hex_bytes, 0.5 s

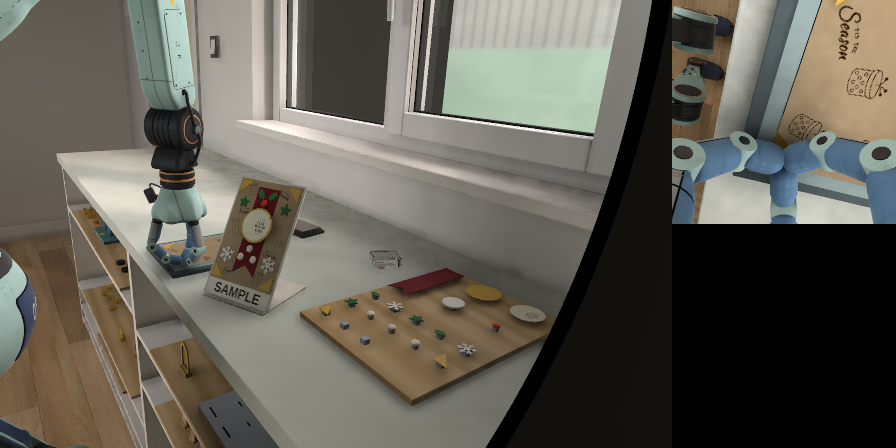R -271 360 831, 0 100 0, 92 0 39, 1, tips 0 -9 133, 7 4 133, -8 4 133. Base. Camera 373, 1 31 95, 100 -4 0

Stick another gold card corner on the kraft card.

7F57F58498018007F3FFF80084C7D17A07CA7B08627C67AF800800800
